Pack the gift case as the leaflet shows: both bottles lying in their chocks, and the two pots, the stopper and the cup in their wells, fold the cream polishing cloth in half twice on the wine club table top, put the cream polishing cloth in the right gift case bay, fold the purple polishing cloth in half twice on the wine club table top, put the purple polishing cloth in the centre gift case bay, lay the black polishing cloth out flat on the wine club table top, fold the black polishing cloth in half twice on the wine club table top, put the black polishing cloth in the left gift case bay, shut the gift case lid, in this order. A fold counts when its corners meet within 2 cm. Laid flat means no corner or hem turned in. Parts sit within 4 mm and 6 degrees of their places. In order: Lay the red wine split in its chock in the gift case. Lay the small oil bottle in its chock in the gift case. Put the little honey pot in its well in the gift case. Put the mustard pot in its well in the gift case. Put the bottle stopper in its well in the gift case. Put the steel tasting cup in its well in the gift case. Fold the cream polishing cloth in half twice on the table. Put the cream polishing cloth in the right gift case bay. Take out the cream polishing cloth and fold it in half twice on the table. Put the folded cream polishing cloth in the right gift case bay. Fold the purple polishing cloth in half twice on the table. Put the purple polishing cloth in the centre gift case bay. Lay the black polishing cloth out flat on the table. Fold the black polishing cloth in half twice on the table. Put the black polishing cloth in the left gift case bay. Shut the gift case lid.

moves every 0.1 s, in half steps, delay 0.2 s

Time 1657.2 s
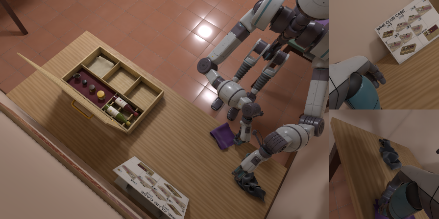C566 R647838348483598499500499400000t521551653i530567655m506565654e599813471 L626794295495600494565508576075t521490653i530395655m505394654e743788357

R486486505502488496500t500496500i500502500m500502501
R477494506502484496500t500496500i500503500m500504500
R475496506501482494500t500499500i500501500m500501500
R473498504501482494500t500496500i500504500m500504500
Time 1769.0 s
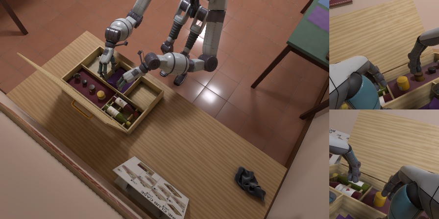C566 R430811447508590457450466420053t522522653i530594655m506595654e462828590 L456811429457590494562534571053t522478653i530405654m506404654e600813481

R509490499516500488500t500501500i500499500m500498500 L519492489518500487500t500498500m500501500
R506492498514500488500t500499500i500500501m500500501 L517492490516500488500t500490499i500507499m500504499
R504492499511500492500t500501500i500499500m500498500 L513494494511500492500t500499500i500501500m500502500
R503496500508500494500t500506500i500496500m500497500 L508494497507500495500t500497500i500502500
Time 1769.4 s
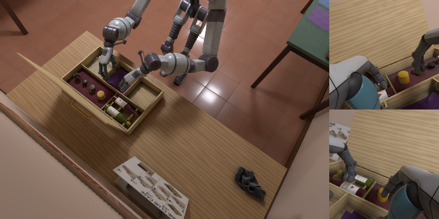C566 R433809448516593467447480417047t522525653i530591654m506593654e460824584 L460809427465593505564520574048t522475653i530408654m506406654e599808476

Rt500500501i500499500m500499500 Lt500504501i500498501m500502501
Rt500500501m500499500 Li500499500
Rt500498500i500502500 Lm500501500
hold
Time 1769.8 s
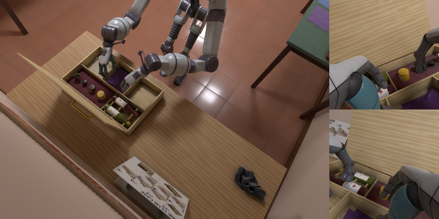C566 R433809448519594472447486417043t522527653i530589655m506591655e459822581 L462809426467594509564515575044t522473653i530410655m506408655e598806474

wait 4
R503500493498502501500t500498500i500502500m500502500e492498503 L502500499502498499500
R504502485496502505500m500501500e489498505 L504500495
R504504478493502507500t500495500i500505500m500505500e497500502 L507500493500498500500
R506504474490500510500t500498500i500501500m500501500 L510498490500498500500
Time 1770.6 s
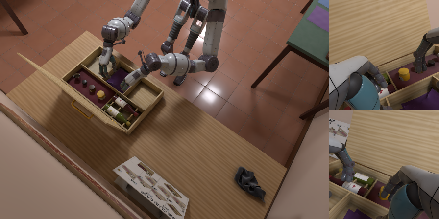C566 R434809447518594471446485417046t522525653i530591655m506592655e458821581 L462809426468594510564514576045t522474654i530409654m506409655e598806474

R508502470488502511500t500496500i500504500m500504500 L512496489500496500500
R508504470488502511500t500499500i500501500m500501500e501502504 L512496489
R506504471490502510500t500495500i500504500m500504500e498500504 L512498489500496500500
R505504472490502510500t500499500i500501500m500501500e501502502 L509498489
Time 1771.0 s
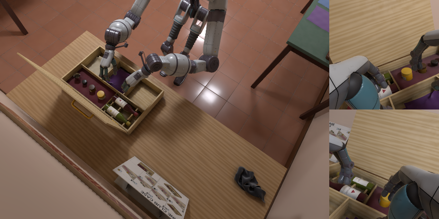C566 R434809441512593465447476419053t521521653i530595655m506595655e459822581 L464808424467594509562514577045t522474654i530409654m506409655e599805474

R508504470487502509500t500496500i500504500m500504500e497500502 L509500489502496499500
R508506470488502511500t500499500i500501500m500501500e486494508 L511498488
R506506471488502511500t500495500i500504500m500504500e493496505 L510496490500496500500
R506508474487500509500t500499500i500501500m500501500 L509496491
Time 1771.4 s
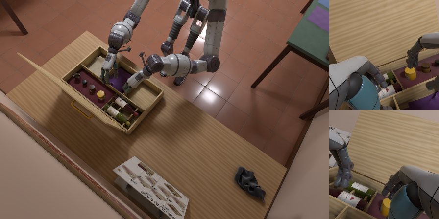C566 R435810435505590458448466422060t521518653i530598655m506598655e458822581 L466808422468594509560513579045t522474654i530409654m506409655e600805473

R505510477489500508500t500496500i500504500m500504500 L508500494500498500500
R505508479489500508500t500499500i500501500m500501500 L508500494
R509510481489500508500t500496500i500504500m500504500
R508514484489500508500t500499500i500501500m500501500
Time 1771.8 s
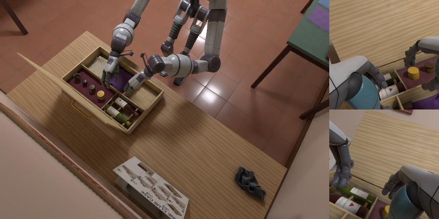C566 R436811429499587451450457425066t521515653i530601655m506601655e458822581 L468807420467594508559514580045t522474654i530409654m506409655e602805473

R507514485487500509500t500496500i500504500m500504500e509510509 L499500498
R504514485487498509500t500499500i500501500m500501500e498506511
R502516486489498508500t500495500i500504500m500504500e502508510 L500500500
R502516486489498508500t500499500i500501500m500501500e512510506
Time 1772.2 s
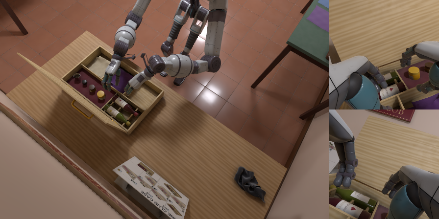C566 R438814425493582444453448429071t521513653i530604655m505604655e461824582 L469807420467594508559514580045t522474654i530409654m506409655e602805473

R508516487489498508500t500496500i500504500m500504500e512508506
R506516488489498508500t500499500i500501500m500501500e506506508
R503516490492500506500t500495500i500504500m500504500e506506505
R500518490493500505500t500499500i500501500m500501500
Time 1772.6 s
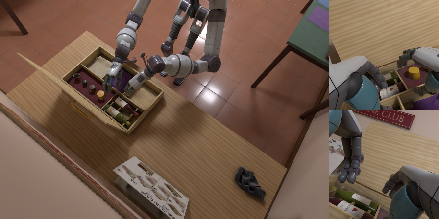C566 R439817422490577437458440432077t521510653i530607655m505607655e462825584 L469807420467594508559514580045t522474654i530409654m506409655e602805473

R500518490t501496500i500504500m500504500
R500522493t501499500i500501500m500501500
R498522494t500496500i500505500m500505500
R500524493t500493500i500507500m500507500
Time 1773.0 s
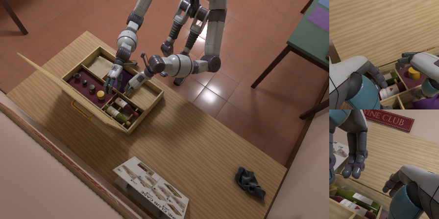C566 R439820420488575435459436435085t522505653i530610655m505610655e464827584 L469807420467594508559514580045t522474654i530409654m506409655e602805473

R498520494t499489500i500510500m500510500
R499514496t500486499i500511500m500511500
Rt500490499m500509500
Rt500497500i500505500
